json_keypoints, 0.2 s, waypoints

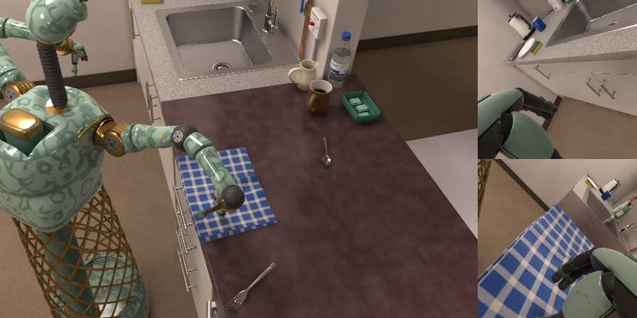R 68 -517 49, 0 0 -100, 79 62 0, 46, tips 13 10 105, 17 69 106, 3 69 105. L 329 191 105, 0 0 -100, -94 -34 0, 81, tips 13 10 103, 18 -89 104, 3 -89 105. Camera -709 -927 1173, 63 30 -72, 48 -88 5
{"right": {"points": [68.0, -517.0, 169.5, 41.8, -537.9, 49.6, 93.7, -497.0, 49.3], "thumb": [12.6, 10.2, 104.7], "index": [17.4, 69.2, 105.5], "middle": [3.4, 68.7, 105.3]}, "left": {"points": [328.8, 191.1, 225.3, 281.6, 173.9, 105.3, 376.2, 208.1, 105.3], "thumb": [12.7, 10.3, 103.3], "index": [17.8, -89.0, 104.3], "middle": [3.5, -89.5, 105.3]}}

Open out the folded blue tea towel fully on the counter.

{"right": {"points": [60.2, -519.0, 167.2, 33.1, -539.0, 47.3, 86.7, -499.6, 47.1], "thumb": [12.7, 9.4, 104.7], "index": [17.4, 69.0, 105.5], "middle": [3.6, 69.3, 105.3]}, "left": {"points": [328.7, 191.2, 225.4, 281.6, 174.0, 105.4, 376.2, 208.2, 105.5]}}
